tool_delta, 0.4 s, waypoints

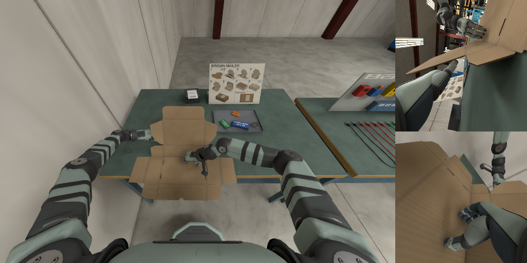R -34 682 336, 1 100 7, -95 -1 32, 55, tips 12 5 105, 18 72 105, 3 74 105, -10 75 102. L -255 644 494, 41 77 49, -89 45 4, 24, tips 50 -87 61, 22 -118 85, 4 -129 86, -15 -122 82. Base. Head 0 50. Camera 1557, 0 77 64, 100 0 0

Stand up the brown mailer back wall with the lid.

R501496513500500500501t500499500i500502500m500500500r500500500 L506570482483505472499t498500501i500498497m500500500r500500500 B500500500 E499500
